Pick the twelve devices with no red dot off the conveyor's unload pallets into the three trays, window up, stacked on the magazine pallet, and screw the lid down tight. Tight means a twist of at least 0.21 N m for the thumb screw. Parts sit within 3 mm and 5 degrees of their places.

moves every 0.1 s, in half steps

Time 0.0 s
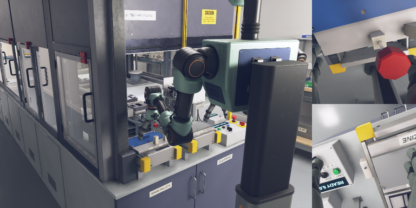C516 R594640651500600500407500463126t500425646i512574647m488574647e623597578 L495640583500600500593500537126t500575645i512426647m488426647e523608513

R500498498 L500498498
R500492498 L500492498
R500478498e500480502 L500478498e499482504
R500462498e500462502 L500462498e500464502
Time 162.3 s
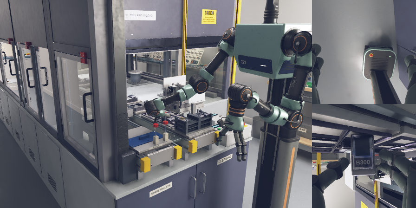C516 R512644672534550580408500539045t500469646i512530647m488531647e563582640 L572619498488599494460500592126t500575645i512426647m488426647e645596530

R504494501500500502500t500503500i500497500m500496500
Rt500505499i500496499m500496499
Rt500510498i500492499m500492499
Rt500500501i500500501m500499500
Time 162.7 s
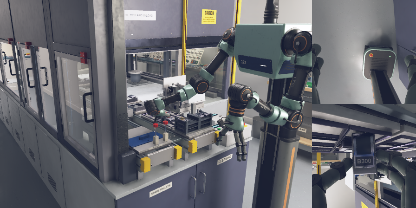C516 R512644673533550580408500539033t500475644i512525646m488525646e564583641 L572619498488599494460500592126t500575645i512426647m488426647e645596530

Rt500497501i500502501m500502501
Rt500495501i500503501
Rt500501500i500499500m500499500
Rt500505500i500495500m500494500
hold
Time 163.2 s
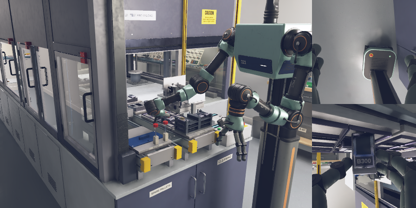C516 R512644673533550580408500539034t500474646i512525647m488525647e564583641 L572619498488599494460500592126t500575645i512426647m488426647e645596530

Rt500505500i500495500m500495500
Rt500504499i500497499m500497499
Rt500511496i500493497m500492497
Rt500517494i500488496m500487496
Rt500518493i500487496m500486495
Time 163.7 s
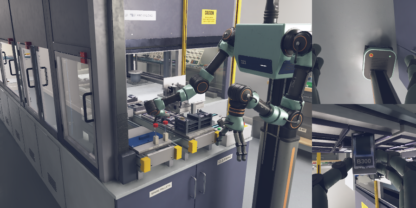C516 R512644673534550580408500539031t500476645i512524646m488524647e564583641 L572619498488599494460500592126t500575645i512426647m488426647e645596530

hold
R502488500t500517494i500486496
R502474500m500486496
R504472501
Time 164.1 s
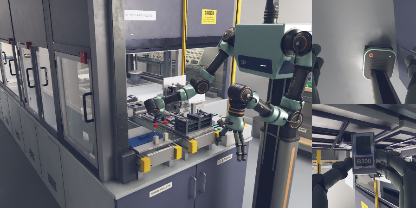C516 R512641673533550580408500539031t500476645i512524646m488524646e565584642 L572619498488599494460500592126t500575645i512426647m488426647e645596530

hold
hold
hold
hold
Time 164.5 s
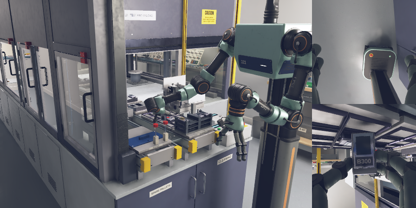C516 R512640673533550580408500539031t500476645i512524646m488524647e566584642 L572619498488599494460500592126t500575645i512426647m488426647e645596530

hold
R502496498495498503500
R503496497488498506500
R503494497477498509500
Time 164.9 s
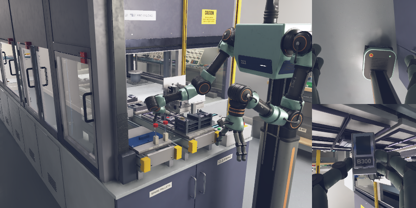C516 R512640672531556577407500538031t500476645i512524646m488524647e568585644 L572619498488599494460500592126t500575645i512426647m488426647e645596530

R503494497470496514500
R505494495466496515500
R506496493466496515500
R506496493466498513500
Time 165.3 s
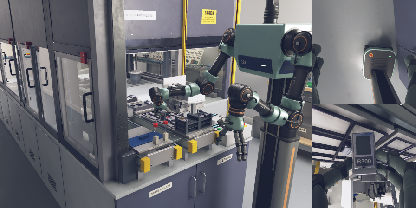C516 R512640670522576562406498535031t500476645i512524646m488524647e575588654 L572619498488599494460500592126t500575645i512426647m488426647e645596530

R506498493464498512500
R508498494464498514500
R510498494464498514500
R512500494464500514500
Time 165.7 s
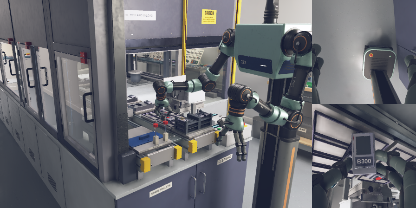C516 R513641668513591540406498534031t500476645i512524646m488524647e580586668 L572619498488599495460500592126t500575645i512426647m488426647e645596530

R512502494464500514500
R513502495464500512500
R514502493464500512500
R516504493464500514500
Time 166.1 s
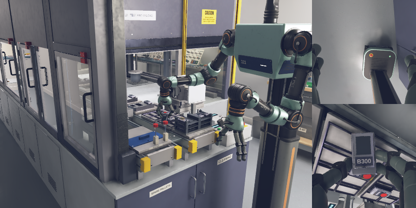C516 R515642666504599516406498534031t500476645i512524646m488524647e586579685 L572619498488599494460500592126t500575645i512426647m488426647e645596530

R516506491464502514500
R518506492464502514500
R518508492462502514500
R520508492464502514500
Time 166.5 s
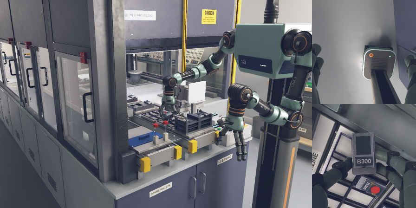C516 R518644664494599490407498535031t500476645i512524646m488524647e591566701 L572619498488599494460500592126t500575645i512426647m488426647e645596530

R520510492464502514500
R523512491464502514500
R522512493464504514500
R522512493466504515500
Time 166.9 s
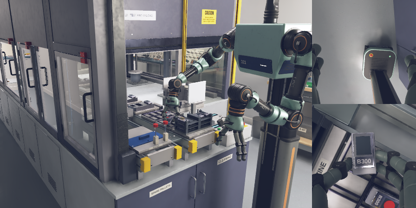C516 R523646661484593466408498538031t500476645i512524646m488524647e594553710 L572619498488599494460500592126t500575645i512426647m488426647e645596530

R520510494470504514500
R515508495477504511500
R511504496486502507500
hold
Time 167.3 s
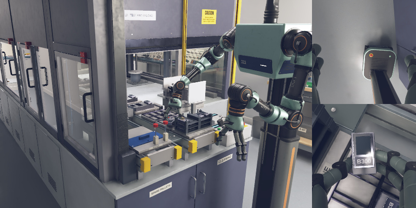C516 R525648660477585453408497540031t500476645i512524646m488524647e597550713 L572619498488599494460500592126t500575645i512426647m488426647e645596530

R504500499
R502500498
hold
hold
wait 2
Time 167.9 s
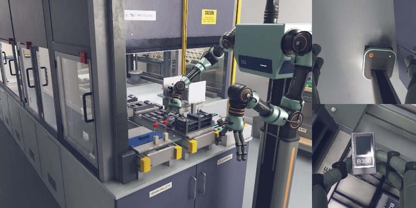C516 R525648660477585453408498540031t500476645i512524646m488524647e597551712 L572619498488599494460500592126t500575645i512426647m488426647e645596530

hold
R502496498
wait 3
R504504499502500500500
R504510499
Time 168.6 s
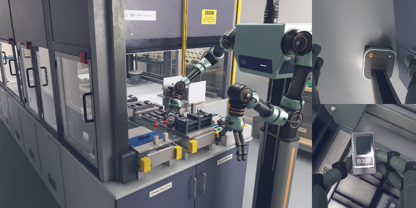C516 R525649660477586454408497540031t500476645i512524646m488524647e598551712 L572619498488599494460500592126t500575645i512426647m488426647e645596530

R504512499502502500500
R504510499
R504506499
hold
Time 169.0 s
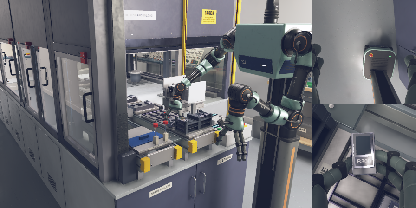C516 R525651660476586455409496541030t500476645i512524646m488523646e599555711 L572619498488599494460500592126t500575645i512426647m488426647e645596530

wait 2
R502500500t500513496i500490497m500489497
R502498500t500504499i500497499m500496499
Rt500499500i500501500m500501500
R504494499t500498500i500502500m500502500
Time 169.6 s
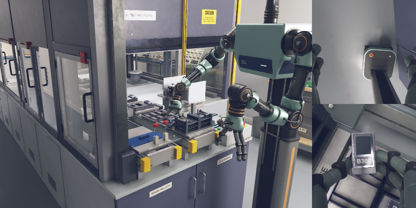C516 R525651660477586455409497541032t500475645i512525646m488524646e599554711 L572619498488599494460500592126t500575645i512426647m488426647e644596530

R504482499t500497500i500503500m500503500
R504470499t500497500
R502466500m500502500
R502470498
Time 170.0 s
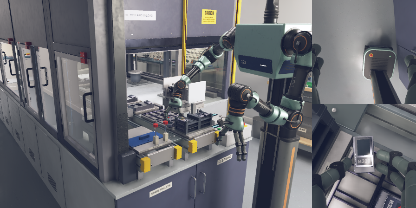C516 R525646660477586455409497541038t500472645i512528646m488527646e595546714 L572619498488599494460500592126t500575645i512426647m488426647e645596530

R502480498t500499500i500501500
Rt500499500m500501500
R502496498
hold
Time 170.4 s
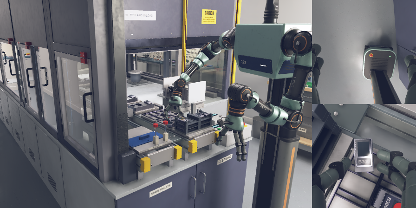C516 R525644660477586455409497541040t500471645i512528646m488528646e592542715 L572619498488599494460500592126t500575645i512426647m488426647e645596530

R502496498500498502500t500495500i500504500m500505500
R502498498502494502500t500487500i500513500m500513500
R502498498506488501500t500486500i500514500m500514500
R501496496510478502500
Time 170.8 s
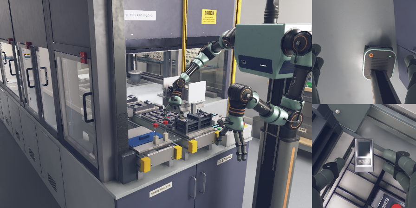C516 R525644660479587455406495535064t500459645i512540647m488540647e592542715 L572619498488599494460500592126t500575645i512426647m488426647e645596530

R499494496512470503500
R499494496513464505500
R501494496513464505500
R501494494513464505500
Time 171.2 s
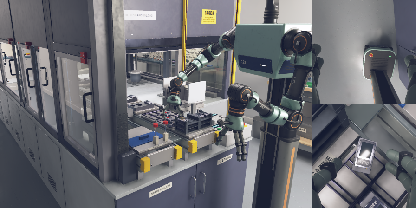C516 R525643660487590459401490509069t500456645i512543646m488542646e592546713 L572619498488599494460500592126t500575645i512426647m488426647e645596530

R501494496514464503500
R501496496514464503500
R501496496513464505500
R501496494513464505500
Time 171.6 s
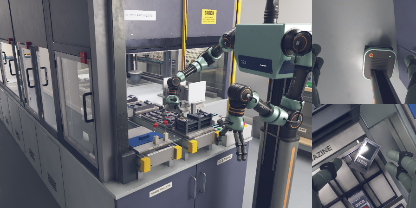C516 R525643659494594466403487482069t500456645i512543646m488543646e592552711 L572619498488599494460500592126t500575645i512426647m488426647e645596530

R499496494513466505500
R499496494513464505500
R501496494514464503500
R501496494514464503500
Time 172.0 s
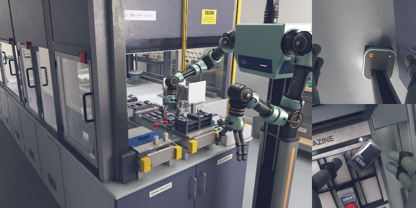C516 R524643658500597474411488456069t500456645i512543646m488543646e592559707 L572619498488599494460500592126t500575645i512426647m488426647e645596530

R501498494513466505500
R501498494515464505500
R501498494515464505500
R501498494513464505500
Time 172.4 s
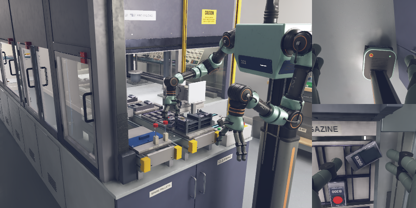C516 R524643657501599484426490433069t500456645i512543646m488543646e592565702 L572619498488599494460500592126t500575645i512426647m488426647e645596530

R501498496514464503500
R501498494514464503500
R501500494513466505500
R501500494513468505500
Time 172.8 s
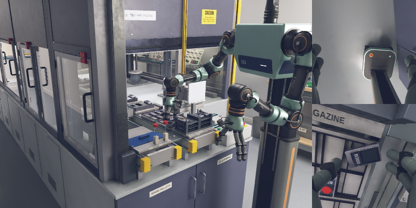C516 R524643657501600494446496416069t500456645i512543646m488543646e593571697 L572619498488599494460500592126t500575645i512426647m488426647e645596530

R503498497513470505500
R503498497510478502500
R503498497504486501500
R502500498502494500500
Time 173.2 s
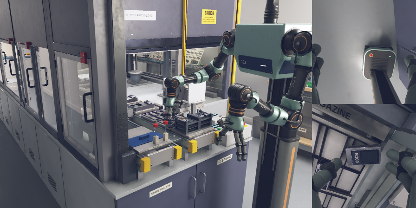C516 R524643656500600499459500409069t500456645i512543646m488543646e593575694 L572619498488599494460500592126t500575645i512426647m488426647e645596530

R502502500
hold
hold
hold
R502508498
